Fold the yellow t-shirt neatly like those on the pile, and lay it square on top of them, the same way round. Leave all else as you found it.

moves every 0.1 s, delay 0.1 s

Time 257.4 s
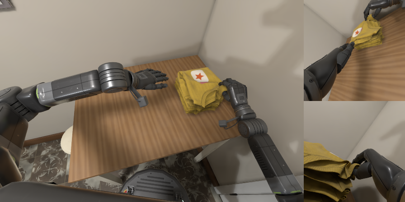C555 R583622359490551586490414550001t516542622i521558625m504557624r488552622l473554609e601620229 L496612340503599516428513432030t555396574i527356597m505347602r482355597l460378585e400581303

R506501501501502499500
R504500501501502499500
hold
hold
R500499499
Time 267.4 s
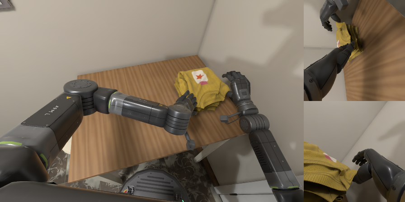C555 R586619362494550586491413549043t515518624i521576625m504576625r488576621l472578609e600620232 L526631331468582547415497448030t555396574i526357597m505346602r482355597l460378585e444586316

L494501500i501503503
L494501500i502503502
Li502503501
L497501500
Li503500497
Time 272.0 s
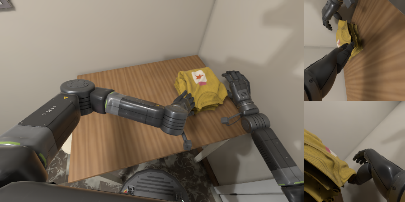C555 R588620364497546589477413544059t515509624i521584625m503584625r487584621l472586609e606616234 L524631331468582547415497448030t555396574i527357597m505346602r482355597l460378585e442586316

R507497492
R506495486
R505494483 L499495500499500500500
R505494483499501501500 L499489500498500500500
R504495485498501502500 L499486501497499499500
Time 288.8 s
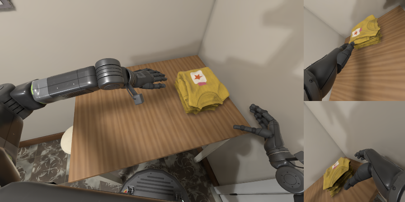C555 R591618315439526575573481566096t516488623i521606624m504606626r487607622l472604602e602604186 L494612341502599514425510435030t555396574i527357597m504347602r482355597l460378585e398578303

hold
hold
hold
hold
hold
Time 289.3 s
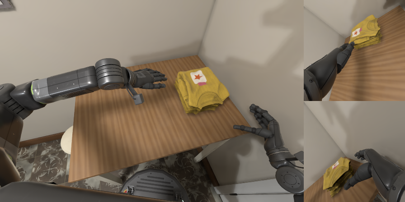C555 R591618315439526575573481566096t516488623i521606624m504606626r487607622l472604602e602604186 L494612341502599514425510435030t555396574i527357597m504347602r482355597l460378585e398578303

done
